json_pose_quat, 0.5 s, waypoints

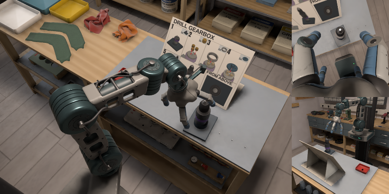R 530 -39 268, 32 -11 -94, -87 -43 -25, 152, tips 0 -86 158, 85 0 158, 0 85 158, -85 0 158. Camera 13 -276 1063, 46 39 -80, 59 -81 -6
{"arm": {"position": [0.530, -0.039, 0.268], "rotation": [0.042, -0.829, 0.531, -0.168], "gripper": 0.152, "thumb": [0.000, -0.086, 0.158], "index": [0.085, 0.000, 0.158], "middle": [0.000, 0.085, 0.158], "ring": [-0.085, 0.000, 0.158]}}

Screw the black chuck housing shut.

{"done": true}
